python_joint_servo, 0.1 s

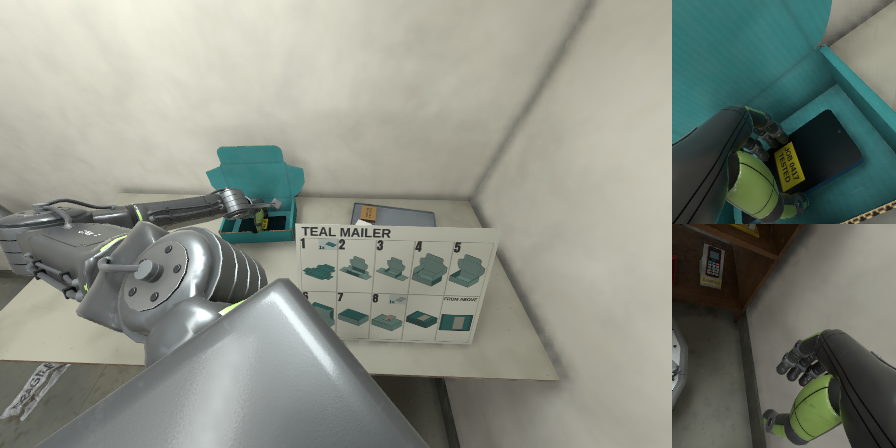R joints 8 61 -105 91 -64 -49 138, 114 -328 601, 0 0 -100, 98 19 0, 42, tips 15 18 124, 21 75 125, 4 75 125, -13 76 122, -27 78 109. L joints 108 123 -135 108 31 -45 70, 227 620 844, 0 1 -100, -60 -80 -1, 62, tips 15 -11 125, 21 -86 125, 5 -89 126, -12 -77 121, -28 -82 109. Torso joints 470. Base. Head 49 49. Camera 70 60 1437, 44 49 -75, 75 -66 0
right.servo_j([0.131, 1.065, -1.835, 1.589, -1.117, -0.856, 2.417])
right.gripper.move(0.042)
right.move_thumb(0.015, 0.018, 0.124)
right.move_index(0.021, 0.075, 0.125)
right.move_middle(0.004, 0.075, 0.125)
right.move_ring(-0.013, 0.076, 0.122)
right.move_little(-0.027, 0.078, 0.109)
left.servo_j([1.889, 2.143, -2.356, 1.886, 0.544, -0.793, 1.217])
left.gripper.move(0.062)
left.move_thumb(0.015, -0.011, 0.125)
left.move_index(0.021, -0.086, 0.125)
left.move_middle(0.005, -0.089, 0.126)
left.move_ring(-0.012, -0.077, 0.121)
left.move_little(-0.028, -0.082, 0.109)
torso.move(0.470)
base.move(0.000, 0.000, 0.000)
head.move(0.848, 0.850)

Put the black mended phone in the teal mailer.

right.move_index(0.022, 0.075, 0.125)
left.servo_j([1.889, 2.142, -2.359, 1.883, 0.545, -0.790, 1.217])
left.gripper.move(0.066)
left.move_thumb(0.015, -0.008, 0.125)
left.move_index(0.021, -0.089, 0.125)
left.move_middle(0.005, -0.092, 0.126)
left.move_ring(-0.012, -0.081, 0.121)
left.move_little(-0.028, -0.085, 0.109)
